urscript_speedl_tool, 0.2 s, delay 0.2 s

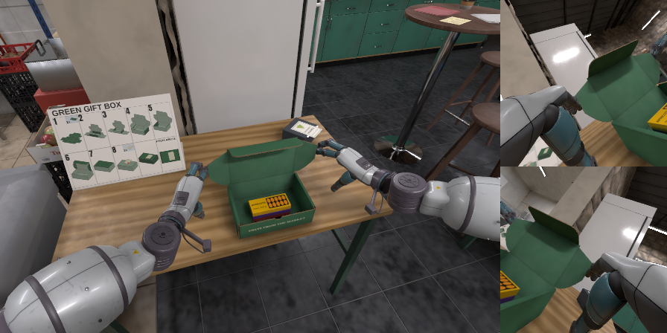R 247 599 631, -40 73 56, -40 -69 60, 119, tips 22 -14 152, 26 129 154, 6 130 155. L -155 601 533, 10 73 68, -8 69 -72, 119, tips 21 14 152, 27 -129 153, 6 -130 155. Base. Camera 1505, -1 68 73, 100 1 0

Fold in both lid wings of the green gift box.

speedl(in_tool([0.111, -0.048, -0.020, 0.28, 0.12, 0.29]), a=5) # right
rq_move(0) # right
set_thumb([0.000, 0.000, 0.000]) # right
set_index([0.006, 0.002, -0.001]) # right
set_middle([0.000, 0.000, 0.000]) # right
speedl(in_tool([0.118, 0.046, -0.019, -0.28, 0.11, -0.27]), a=5) # left
rq_move(0) # left
set_thumb([0.000, 0.000, 0.000]) # left
set_index([0.005, 0.001, -0.002]) # left
set_middle([0.000, 0.000, 0.000]) # left
set_base([0.000, 0.000, 0.00])
